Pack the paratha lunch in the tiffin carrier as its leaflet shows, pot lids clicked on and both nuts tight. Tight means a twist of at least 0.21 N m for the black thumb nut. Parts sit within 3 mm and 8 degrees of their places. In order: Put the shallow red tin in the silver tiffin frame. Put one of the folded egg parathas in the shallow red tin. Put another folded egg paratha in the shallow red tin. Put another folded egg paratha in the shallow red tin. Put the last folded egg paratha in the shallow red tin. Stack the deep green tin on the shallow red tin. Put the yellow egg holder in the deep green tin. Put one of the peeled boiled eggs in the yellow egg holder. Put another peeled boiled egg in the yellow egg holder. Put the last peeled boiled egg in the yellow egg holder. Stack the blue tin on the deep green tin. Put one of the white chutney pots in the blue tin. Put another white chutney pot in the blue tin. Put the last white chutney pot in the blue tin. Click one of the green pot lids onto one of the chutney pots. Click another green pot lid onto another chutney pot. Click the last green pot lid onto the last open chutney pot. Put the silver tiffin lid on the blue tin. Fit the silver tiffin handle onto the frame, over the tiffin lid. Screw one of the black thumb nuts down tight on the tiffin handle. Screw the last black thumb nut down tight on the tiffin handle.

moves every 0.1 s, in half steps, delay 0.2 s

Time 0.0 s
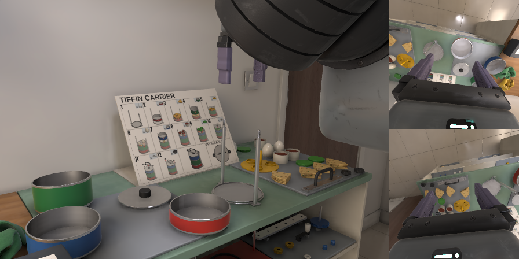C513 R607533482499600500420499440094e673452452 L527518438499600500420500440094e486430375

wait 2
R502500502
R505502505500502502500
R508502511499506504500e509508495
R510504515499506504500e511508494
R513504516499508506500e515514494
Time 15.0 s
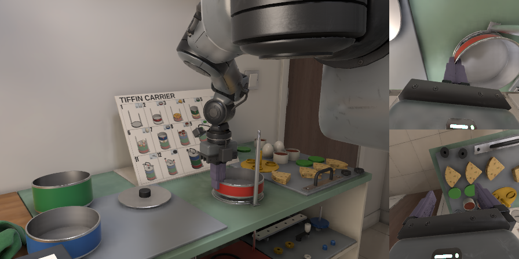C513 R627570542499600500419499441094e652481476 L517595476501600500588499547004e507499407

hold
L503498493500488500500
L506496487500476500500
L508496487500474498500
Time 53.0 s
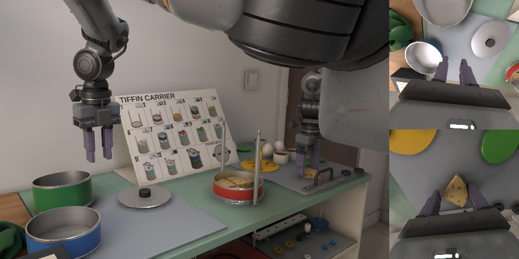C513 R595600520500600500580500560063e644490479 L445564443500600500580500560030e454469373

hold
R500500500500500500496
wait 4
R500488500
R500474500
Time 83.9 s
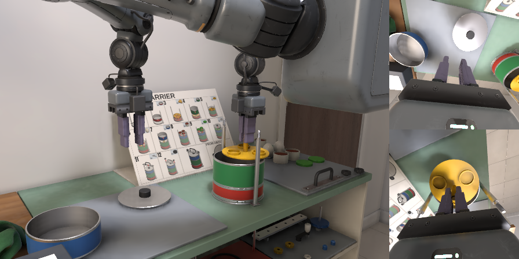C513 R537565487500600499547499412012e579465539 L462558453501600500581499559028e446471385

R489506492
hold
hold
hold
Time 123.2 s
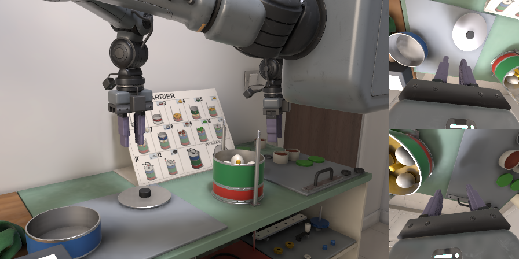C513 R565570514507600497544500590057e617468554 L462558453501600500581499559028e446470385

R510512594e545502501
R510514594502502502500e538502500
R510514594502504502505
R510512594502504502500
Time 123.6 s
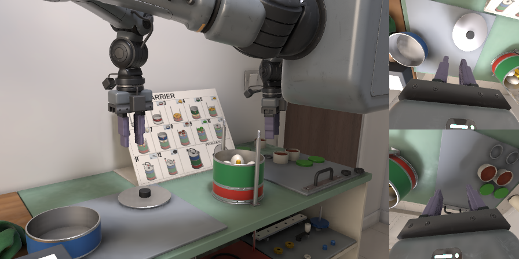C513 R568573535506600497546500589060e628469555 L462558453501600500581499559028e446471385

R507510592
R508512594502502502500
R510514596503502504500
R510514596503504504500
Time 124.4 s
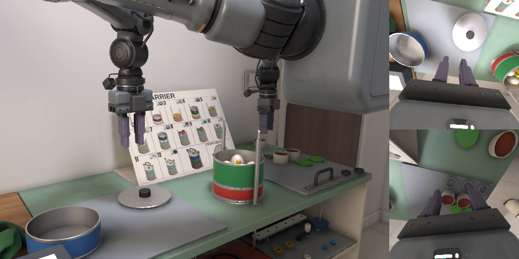C513 R572578578503600499550500587062e632476557 L463558453501600500581499559028e446470385

R509512588502504502500e474530504
R508512580
R506510568502502502500
R504508556
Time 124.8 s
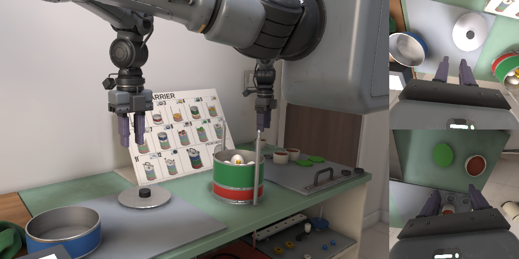C513 R573581598501600499552500585066e625481557 L462558453501600500581499559028e446471385

R502506544502502502504
R501504532
R501500522
R502500512
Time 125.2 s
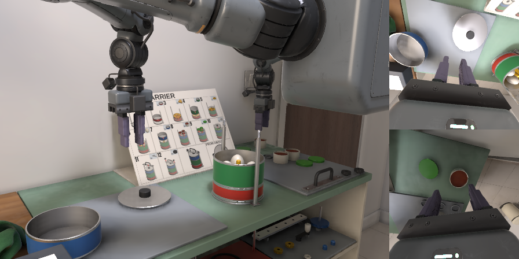C513 R574583609500600500553500585066e619484557 L462558453501600500581499559028e446471385

R501498508498500498504
R501498504498502498497
hold
hold
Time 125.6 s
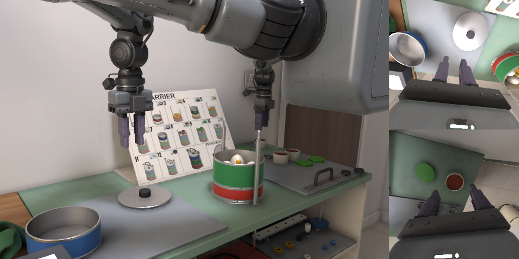C513 R574583611500600502552498586071e619484557 L463558453501600500581499559028e446471385

R498496502496502499507
hold
hold
L491504493
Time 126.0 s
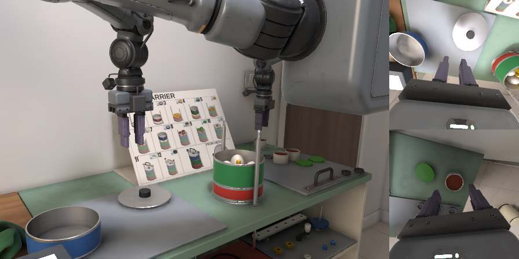C513 R574583611500600502552498585067e619484557 L463558453501600500581499559028e446471385

L482508485
L474510476500502500500
L467512468
L458518460500504502500
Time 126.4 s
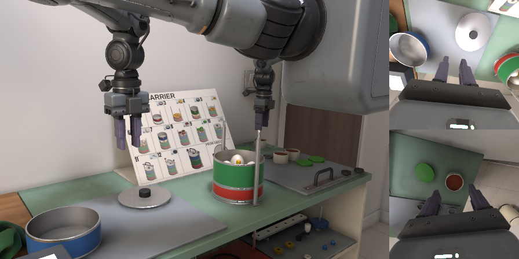C513 R574583611500600503552498585067e619484557 L459559449501600500581499559028e446473380

L451522453500504502500
L448526447500504500500
L443528440500506500500
L440528436500506500500
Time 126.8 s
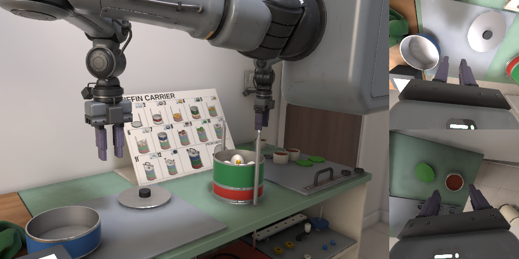C513 R574583611500600503552498585067e619484557 L449564439501600500583499556028e449481368

L444528437500506500500
L459520455
L474510476500502502500
L480506485
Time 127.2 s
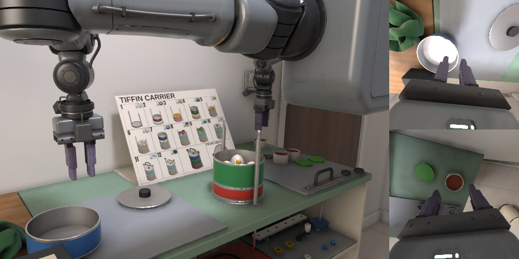C513 R574583611500600502552498585067e619484557 L437570425501600500585499553028e454488357

L484506488
L491502495
L496500501500502500500
hold
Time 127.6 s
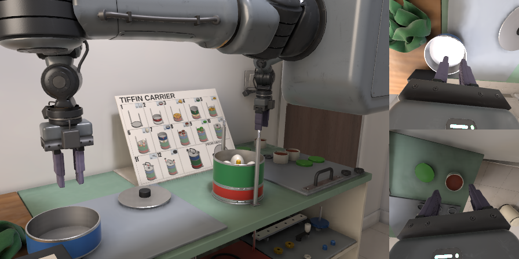C513 R574583611500600503552498585067e619484557 L434571422501600500585499552028e455490355

hold
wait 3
L499500504e497490505
hold
R498498502
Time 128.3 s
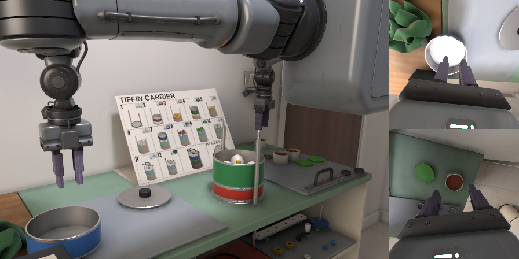C513 R574583611500600503552498585067e619484557 L434571422501600500586499552028e455489355

L498500502
hold
R502496498494500499500
R509496491494496499500
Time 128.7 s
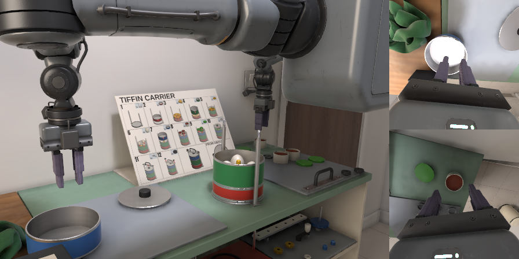C513 R574583611500600503552498585067e619483557 L434571423501600500586499552028e455488355

R516496484496490499500e520500501
R521498477498484498500e537500503
R519500479498480498500
R511498490500474500500
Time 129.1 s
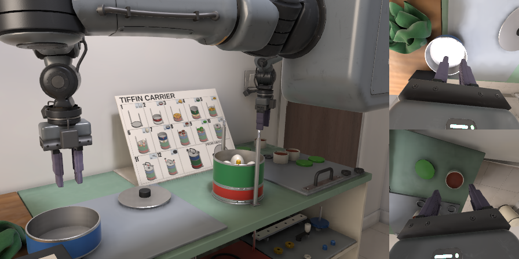C513 R577583609500600501547499588067e624483557 L434571423501600500586499552028e455489355

R502500498500470500500
R496502501500468500500
R494502501500466500500e494504501 L500500500
R496502503500466500500e496510501
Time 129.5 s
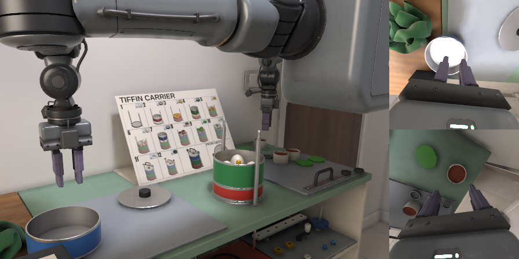C513 R578583607500600501527499596067e625482557 L434571423501600500586499552028e455489355

R497502505500466500500
R494502503500466500500
R492500503500466500500
R493502507500466500500e488506500
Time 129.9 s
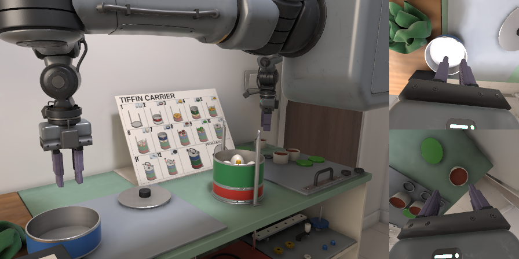C513 R578583607500600501501499600067e624483557 L434571423501600500586499552028e455488355

R492504511500468500500e484512500
R491506509500470500500
R489504510500474500500
R493504509500478500500
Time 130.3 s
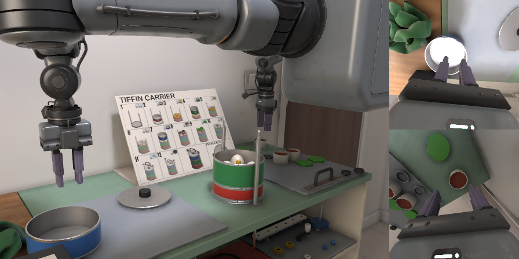C513 R576584609500600501476499597067e620484557 L434571423501600500586499552028e455488355

R495502507500482500500
R499502504500488500500
R499500504500494500500
R498500502
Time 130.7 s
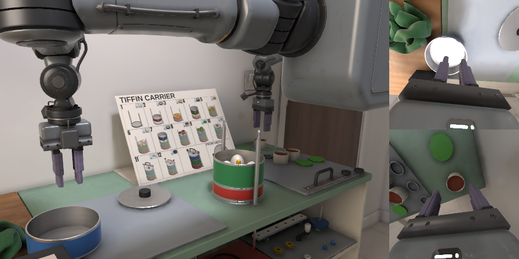C513 R574584611500600501460499592067e617484557 L434571423501600500586499552028e455488355

hold
hold
L500502502500494500500
L499506504500490500500
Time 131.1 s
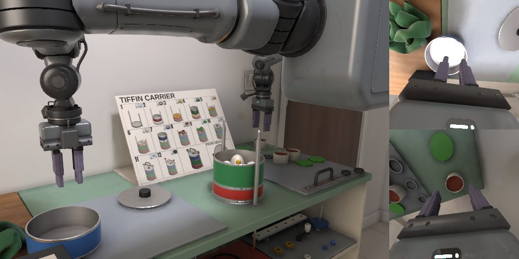C513 R574584611500600501459499591067e617484557 L434571423501600500586499552028e455488355

L497506505500486500500
L499506504500482500500
R500500500500498500500 L499508506500478500500
L499510508500474500500
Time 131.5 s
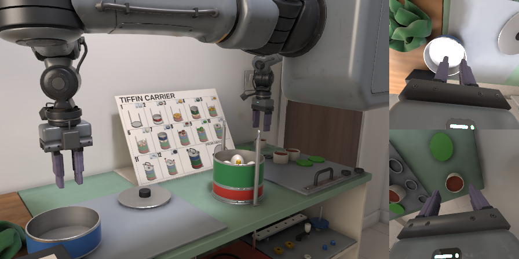C513 R574584611500600501459499591067e617484557 L433572424501600501581499559028e454487356

R500500500500500500500 L498510510500470500500
L498512510500468500500
L498512510500466500500
L498512510500464500500
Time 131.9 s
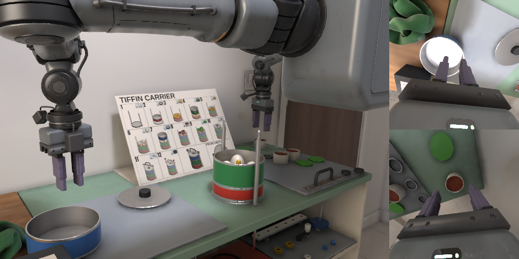C513 R574584611500600501458499591067e617484557 L433574425501600500566499575028e453486359

L499512510500464500500
L499512510500466500500
L498512510500466500500
L497512508500466500500
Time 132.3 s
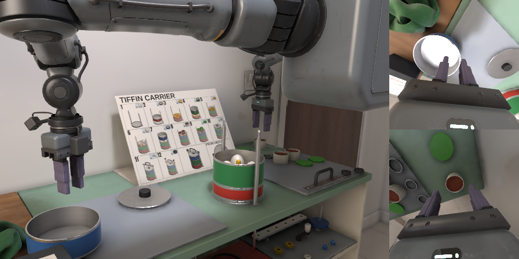C513 R574584611500600501458499591067e617484557 L433577428501600501544499590028e451486362

L497512508500466500500
L498512510500466500500
L499512510500466500500
L499516508500468500500
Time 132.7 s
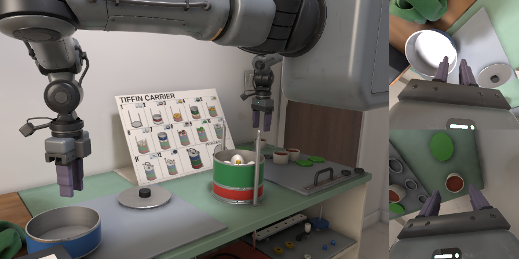C513 R574584611500600501458499591067e617484557 L433580429501600500518500598028e450485365

L497532507500478500500
L497546505500488500503
L500548500
L502542500e495518507
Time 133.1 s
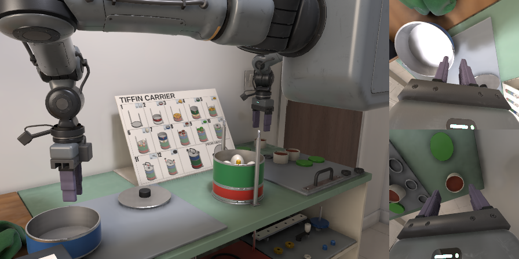C513 R574584611500600501458499591067e617484557 L432586431501600500498500600028e448486368

Re502504502 L502532498e498518502
L500520498500500502503e500512502
L498510500500500502496
hold
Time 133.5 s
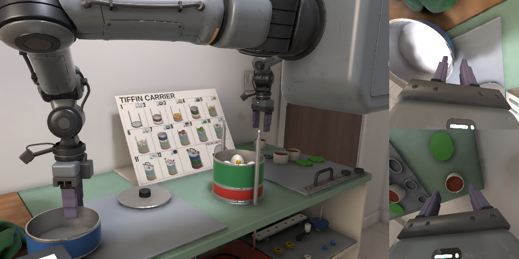C513 R574584611500600501458499591067e617485557 L432594431501600500497500600031e448489370

hold
L500500500500500500469
L500500500
hold
